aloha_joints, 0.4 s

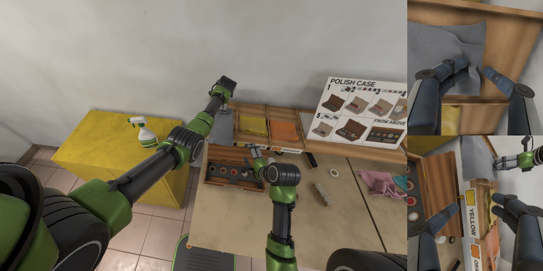R joints -2 -13 134 14 -97 -9, 504 -133 1171, 85 34 -41, 43 0 90, 52, tips 0 -35 145, 12 34 147, -12 34 147. L joints -19 54 43 -16 -55 -157, 800 -2 1149, 7 0 -100, 100 0 7, 26, tips 0 22 145, 12 -21 147, -12 -21 147. Torso joints 814. Base. Camera 106 9 1811, 59 9 -80, 14 -99 0
[-0.339, 0.939, 0.747, -0.286, -0.964, -2.733, 0.21, 0.000, 0.022, 0.145, 0.012, -0.021, 0.147, -0.012, -0.021, 0.147, -0.043, -0.231, 2.341, 0.252, -1.701, -0.156, 0.42, 0.000, -0.035, 0.145, 0.012, 0.034, 0.147, -0.012, 0.034, 0.147, 0.814, 0.000, 0.000, 0.000]

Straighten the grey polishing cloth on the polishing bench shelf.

[-0.339, 0.937, 0.745, -0.289, -0.958, -2.729, 0.21, 0.000, 0.023, 0.146, 0.012, -0.022, 0.147, -0.012, -0.022, 0.147, -0.064, -0.232, 2.319, 0.249, -1.666, -0.147, 0.42, 0.000, -0.036, 0.145, 0.012, 0.034, 0.147, -0.012, 0.034, 0.147, 0.814, 0.000, 0.000, 0.000]
